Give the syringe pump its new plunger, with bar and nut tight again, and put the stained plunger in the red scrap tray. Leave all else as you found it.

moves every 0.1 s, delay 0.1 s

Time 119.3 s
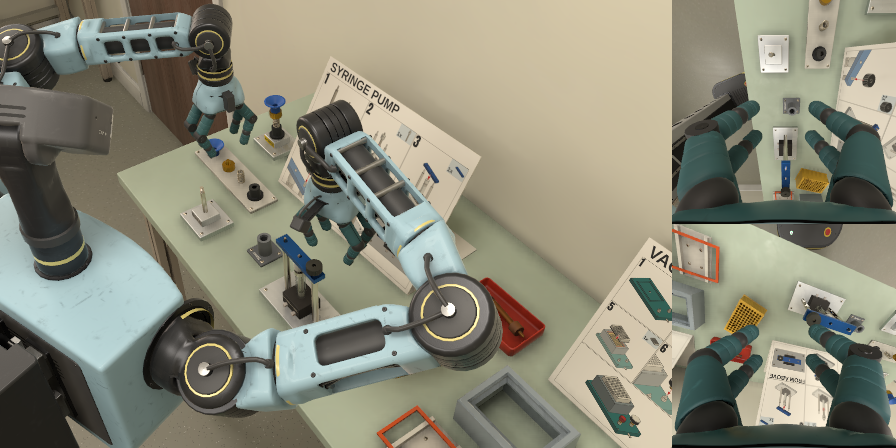C543 R503696446505600508418499558050t519467631i519533631m481533631r481467631e534656375 L452702517498600502582501557049t519533631i519467631m481467631r481533631e377655507

R499499499
hold
hold
hold
hold
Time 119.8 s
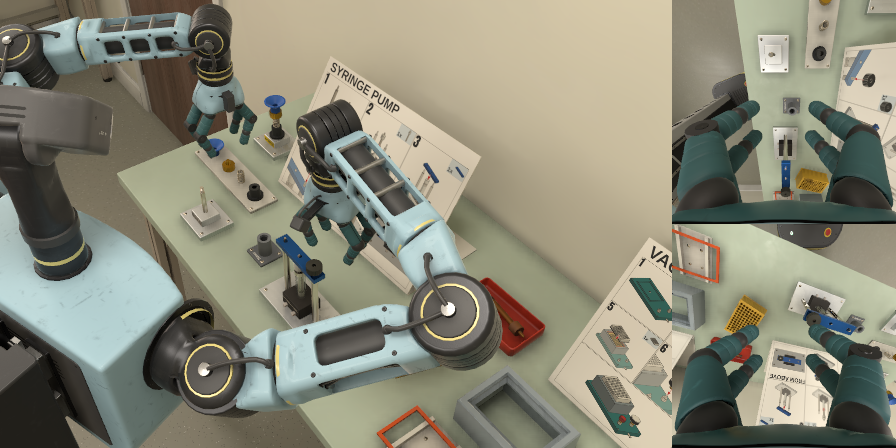C543 R503696446505600508418500558050t519467631i519533631m481533631r481467631e534655375 L452702517498600502582501557049t519533631i519467631m481467631r481533631e377655507

hold
hold
hold
hold
hold
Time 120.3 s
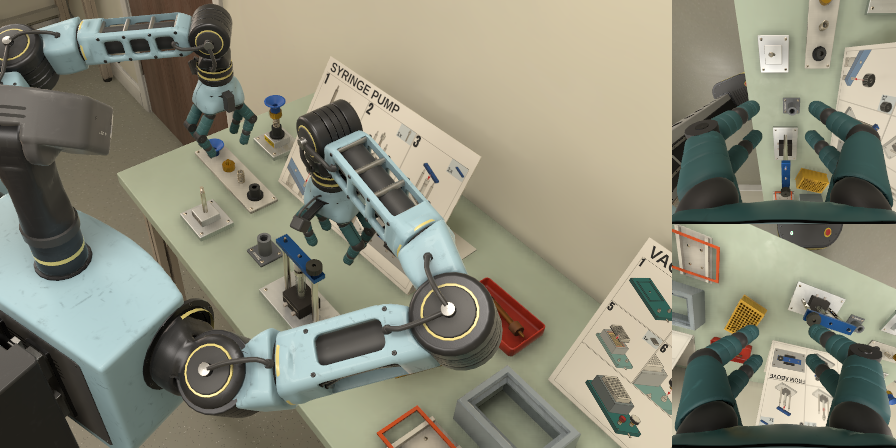C543 R503696446505600508418500558050t519467631i519533631m481533631r481467631e534655375 L452702517498600502582501557049t519533631i519467631m481467631r481533631e377655507

done
